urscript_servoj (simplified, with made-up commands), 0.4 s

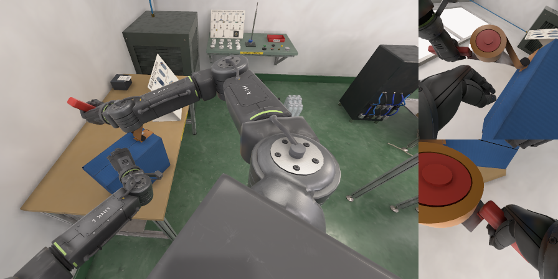R joints 83 52 -98 107 3 -46 -37, 661 -220 441, 93 -35 13, 35 69 -64, 0, tips 1 41 93, 17 31 74, 5 28 66, -7 23 67, -17 29 73. L joints 58 -4 -101 75 -27 -71 89, 557 -168 273, 73 -3 -69, -63 36 -69, 2, tips 13 -30 104, 18 -43 106, 4 -47 105, -10 -44 102, -24 -45 92. Torso joints 865. Base. Head -55 50. Camera 97 -66 791, 37 -53 -77, -82 -57 0
right: servoj([1.4460, 0.9061, -1.7086, 1.8592, 0.0525, -0.8098, -0.6449])
right: rq_move(255)
right: set_thumb([0.001, 0.041, 0.093])
right: set_index([0.017, 0.031, 0.074])
right: set_middle([0.005, 0.028, 0.066])
right: set_ring([-0.007, 0.023, 0.067])
right: set_little([-0.017, 0.029, 0.073])
left: servoj([1.0140, -0.0659, -1.7599, 1.3154, -0.4661, -1.2354, 1.5566])
left: rq_move(248)
left: set_thumb([0.013, -0.030, 0.104])
left: set_index([0.018, -0.043, 0.106])
left: set_middle([0.004, -0.047, 0.105])
left: set_ring([-0.010, -0.044, 0.102])
left: set_little([-0.024, -0.045, 0.092])
set_torso([0.865])
set_base([0.000, 0.000, 0.0000])
set_head([-0.9636, 0.8711])

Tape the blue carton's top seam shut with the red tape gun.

right: servoj([1.4296, 0.9046, -1.6984, 1.8549, 0.0326, -0.8016, -0.6143])
right: set_thumb([0.007, 0.065, 0.079])
right: set_index([0.015, 0.025, 0.068])
right: set_middle([0.004, 0.025, 0.063])
right: set_ring([-0.006, 0.021, 0.063])
right: set_little([-0.013, 0.024, 0.067])
left: servoj([1.0043, -0.0733, -1.7662, 1.2973, -0.5029, -1.2328, 1.5709])
left: rq_move(255)
left: set_thumb([0.014, -0.048, 0.099])
left: set_index([0.017, -0.034, 0.102])
left: set_middle([0.004, -0.040, 0.103])
left: set_ring([-0.010, -0.042, 0.102])
left: set_little([-0.023, -0.043, 0.092])
set_base([0.000, 0.000, -0.0003])
